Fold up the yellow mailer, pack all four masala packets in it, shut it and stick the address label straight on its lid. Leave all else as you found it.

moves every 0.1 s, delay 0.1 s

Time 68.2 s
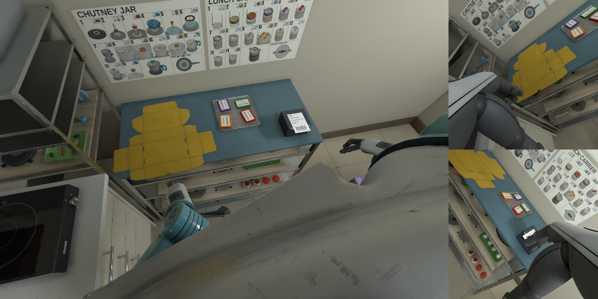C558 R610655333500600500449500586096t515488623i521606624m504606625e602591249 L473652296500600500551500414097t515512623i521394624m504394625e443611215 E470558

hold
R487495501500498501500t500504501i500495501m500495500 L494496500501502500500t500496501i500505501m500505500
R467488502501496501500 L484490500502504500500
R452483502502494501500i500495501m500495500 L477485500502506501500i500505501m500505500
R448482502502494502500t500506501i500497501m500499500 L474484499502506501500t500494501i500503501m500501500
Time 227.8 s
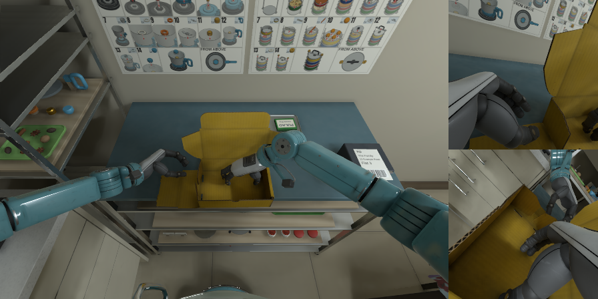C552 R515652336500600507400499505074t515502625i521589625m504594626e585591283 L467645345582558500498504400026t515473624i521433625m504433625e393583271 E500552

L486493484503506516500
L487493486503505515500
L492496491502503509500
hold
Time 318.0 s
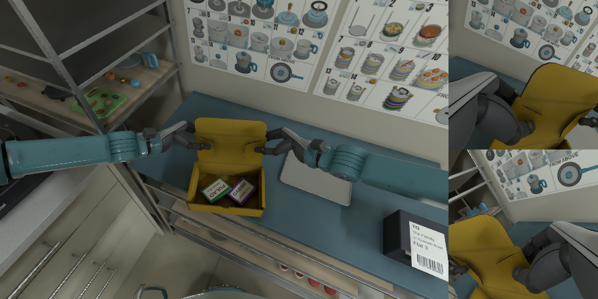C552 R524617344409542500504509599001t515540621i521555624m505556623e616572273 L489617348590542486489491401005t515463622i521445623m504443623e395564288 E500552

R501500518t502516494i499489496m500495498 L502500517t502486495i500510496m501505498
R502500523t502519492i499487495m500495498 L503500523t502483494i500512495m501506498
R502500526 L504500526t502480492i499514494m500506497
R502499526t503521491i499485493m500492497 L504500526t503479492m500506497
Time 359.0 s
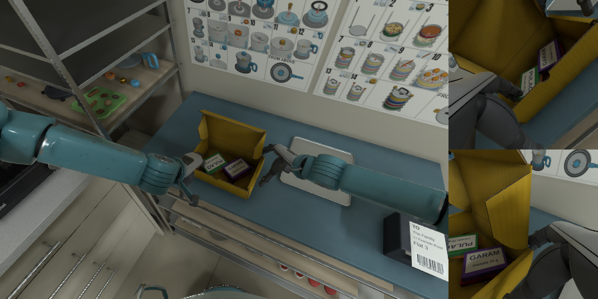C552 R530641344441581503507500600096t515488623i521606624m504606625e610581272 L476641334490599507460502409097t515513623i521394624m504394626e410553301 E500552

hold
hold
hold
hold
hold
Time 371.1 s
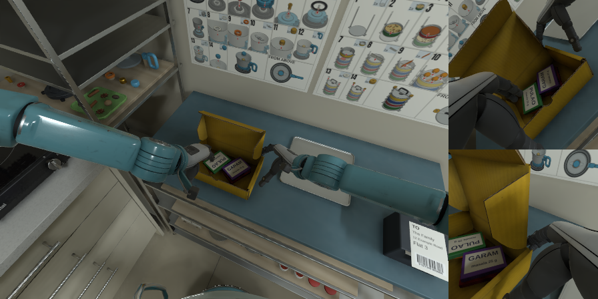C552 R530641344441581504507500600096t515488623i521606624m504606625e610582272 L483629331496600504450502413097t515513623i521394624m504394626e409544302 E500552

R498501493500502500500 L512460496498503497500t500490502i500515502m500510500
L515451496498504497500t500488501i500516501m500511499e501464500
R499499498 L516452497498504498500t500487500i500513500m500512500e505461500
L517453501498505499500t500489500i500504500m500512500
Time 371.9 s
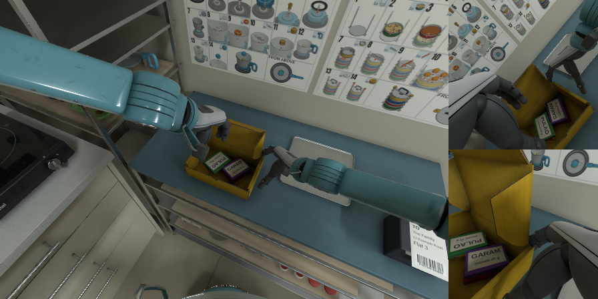C552 R530641342442581505508500600096t515488623i521606624m504606625e610583271 L495596331500600501441501419061t515491625i521417625m504415625e414520301 E500552

L529482532500504500500t500501500i500498500m500502500e532491507
L529492537500503500500i500499500e534501509
L529500539500502500500t500501500
L529507539
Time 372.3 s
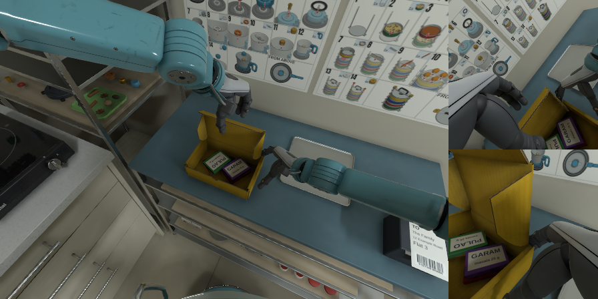C552 R530641342442581505508500600096t515488623i521606624m504606625e610583271 L507588344499600500437500423058t515489625i521418625m504416625e426516304 E500552

L526513536
L516520523
L505523510
L499516503
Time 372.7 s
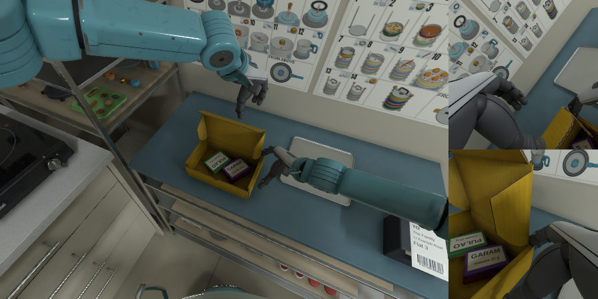C552 R530641342442581505508500600096t515488623i521606624m504606625e610583271 L517592357499600499436499423058t515490625i521417625m504416625e439524307 E500552

L499506500
hold
hold
hold
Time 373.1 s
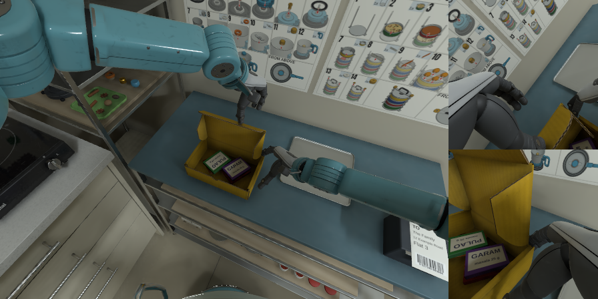C552 R530641342442581505508500600096t515488623i521606624m504606625e610583271 L517596358500600500436500423058t515490625i521417625m504416625e440527308 E500552

hold
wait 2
L497506491499500501500e498495499
L494511482497500502500
R500500500 L493513478496500503500
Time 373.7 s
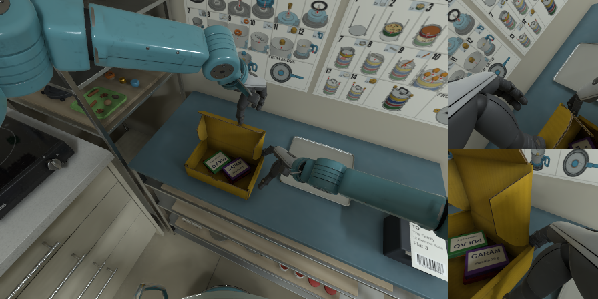C552 R530641342442581505508500600096t515488623i521606624m504606625e610583271 L517597357499600500436499423058t515490625i521417625m504416625e440526308 E500552

L493514479496500504500
L494515479496500504500
L494516480495500504500
L494516482495500503500t500501500
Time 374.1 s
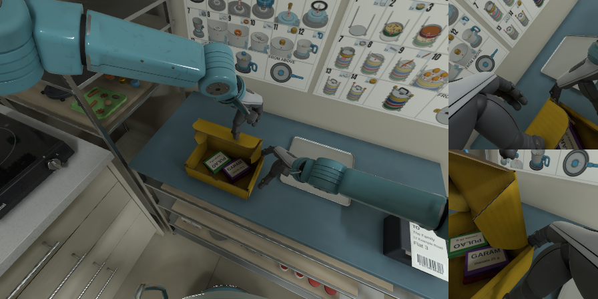C552 R530641342442581505508500600096t515488623i521606624m504606625e610583271 L514603348494600494436492423058t515489624i521417625m504416625e438526308 E500552

L495516484496500503500e497514502
L496516487t500502500
L497516489499500501500t501502500
L497517491500500500500
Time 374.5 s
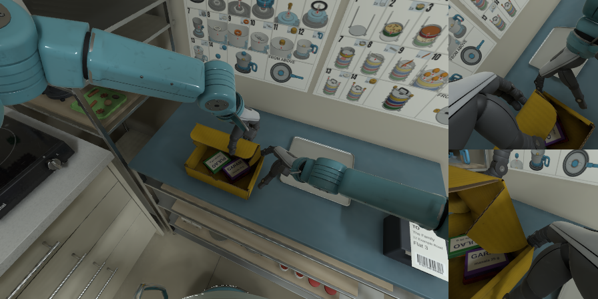C552 R530641342442581505508500600096t515488623i521606624m504606625e610583271 L512610341490599489437485424059t514490624i521417625m504416625e436530308 E500552

L498519493502500498500t501499500e491517500
L497520495506500495500e486526500
L498520497510500492500t500491500i500505500m500502500
L499520500510500491500
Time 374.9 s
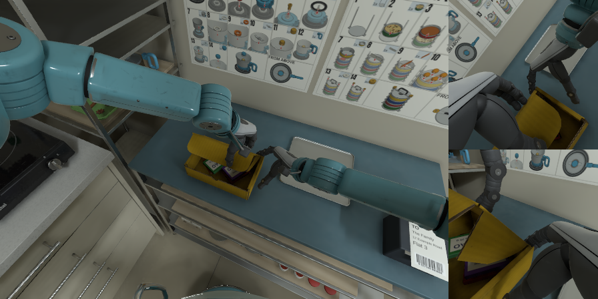C552 R530642343442581505508500600096t515488623i521606624m504606625e610583271 L511617338493599492436490423063t515494624i521416625m504416625e433537309 E500552

L501518502507500493500i500504500
L501512502504500496500t500491500m500501500
L501506502i500502500m500502500
hold
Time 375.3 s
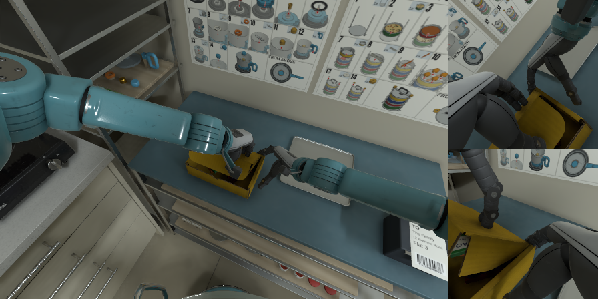C552 R530641343442581505508500600096t515488623i521607624m504606625e610583271 L511623338503600503436504423058t515491624i521420625m504418625e428546307 E500552

hold
Lt500493500
Lt500494500i501500500m500499500
Lt500495500i500499500
Ri500498501 Lt500496500
Li500499500m500499500
Lt500497500
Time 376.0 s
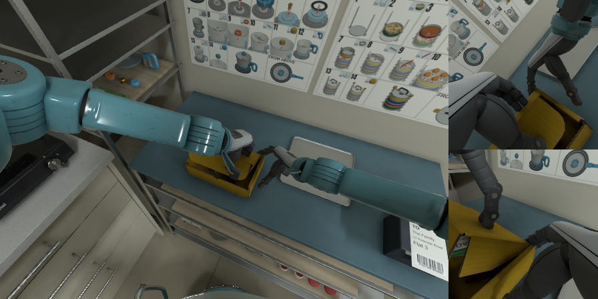C552 R530641343442581505509500600096t515488623i521607624m504606625e610583271 L511623338503600504436505423058t515492625i521419625m504419625e428546307 E500552

Ri500497501 L500504503502500499500
Ri500497501 L500508504504501497500
Ri500497501 L499511502506501495500i500499500
Ri500497501 L497512499508501494500t500494500i500500501
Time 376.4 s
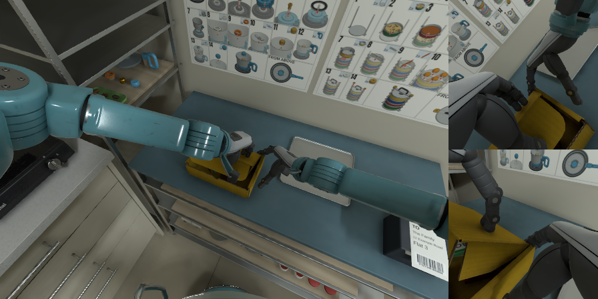C552 R530641343442581505509500600096t515488623i521606624m504606625e610583271 L511625338506600507436509424060t516493624i521419625m504418625e427548307 E500552

L496512496509500493500t500492500i500502501m500501500
L495511495510500492500t500490500i500503500
L496508496508500494500t499490500
L498505499504500497500t499492500
